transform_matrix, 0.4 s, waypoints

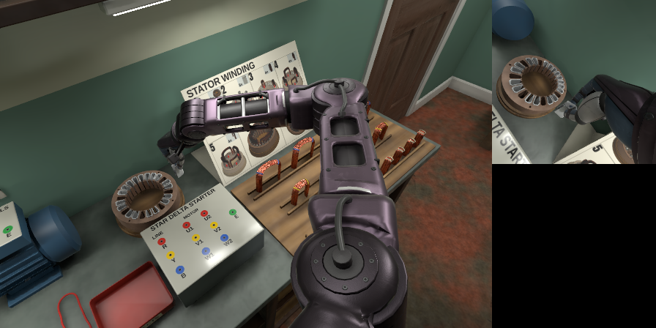R 495 -389 154, 0 -2 -100, 99 -12 1, 1, tips 13 29 105, 13 49 105, 5 37 56, -9 35 50, -18 34 45. Base. Camera 106 -46 674, 32 -59 -74, -90 -44 -4
matrix: 0.117 0.993 0.003 0.495 0.993 -0.117 -0.020 -0.389 -0.020 0.005 -1.000 0.154; gripper: 0.001; thumb: 0.013 0.029 0.105; index: 0.013 0.049 0.105; middle: 0.005 0.037 0.056; ring: -0.009 0.035 0.050; little: -0.018 0.034 0.045
base: 0.000 0.000 0.000

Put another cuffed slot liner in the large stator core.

matrix: 0.240 0.970 0.031 0.561 0.954 -0.230 -0.192 -0.382 -0.179 0.075 -0.981 0.127; gripper: 0.000; thumb: 0.014 0.036 0.103; index: 0.014 0.042 0.103; middle: 0.005 0.036 0.057
